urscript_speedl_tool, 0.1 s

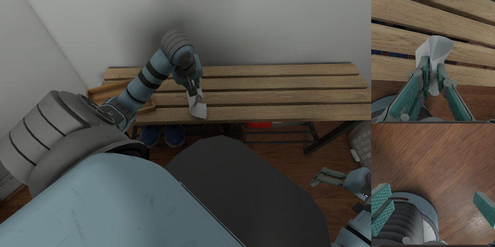R 446 589 90, 0 100 0, 72 0 -69, 120. L 25 493 440, 20 92 32, 95 -27 17, 11. Camera 1079, -1 86 50, 100 1 0

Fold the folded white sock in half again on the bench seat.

speedl(in_tool([0.000, 0.000, 0.000, 0.00, 0.00, 0.00]), a=5) # right
rq_move(0) # right
speedl(in_tool([0.027, 0.133, -0.045, -0.18, 0.48, 0.22]), a=5) # left
rq_move(243) # left
